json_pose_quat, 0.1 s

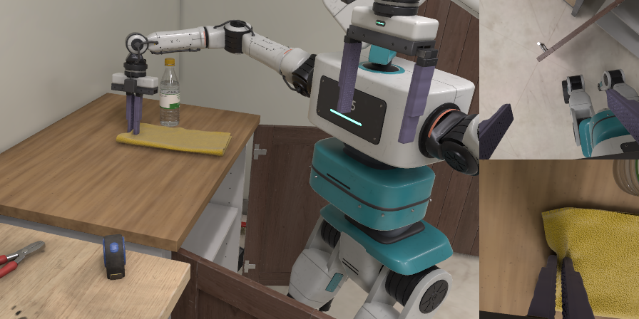R 417 -608 919, 10 11 -99, -74 67 0, 8. L 299 215 1231, 0 0 -100, 0 -100 0, 128. Camera 872 730 1492, -48 -76 -43, -86 51 6
{"right": {"position": [0.417, -0.608, 0.919], "rotation": [0.069, -0.407, 0.910, 0.029], "gripper": 0.008}, "left": {"position": [0.299, 0.215, 1.231], "rotation": [0.000, 1.000, 0.000, 0.000], "gripper": 0.128}}

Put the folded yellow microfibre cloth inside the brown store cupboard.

{"right": {"position": [0.415, -0.607, 0.916], "rotation": [0.068, -0.406, 0.911, 0.029], "gripper": 0.003}, "left": {"position": [0.299, 0.214, 1.231]}}
